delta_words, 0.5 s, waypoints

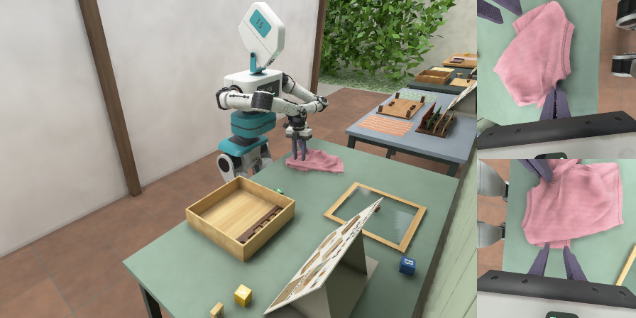R 314 730 1326, 9 99 -7, 79 -11 -60, 36. L 381 776 1492, 33 91 -26, -71 42 57, 3. Base. Camera 801, -1 48 88, 100 3 0

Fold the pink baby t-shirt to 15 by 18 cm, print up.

R right 28 down 25 near 29 tipaway 4 ccw 2 tipleft 5 L down 1 tipaway 0 close 2 B500500500
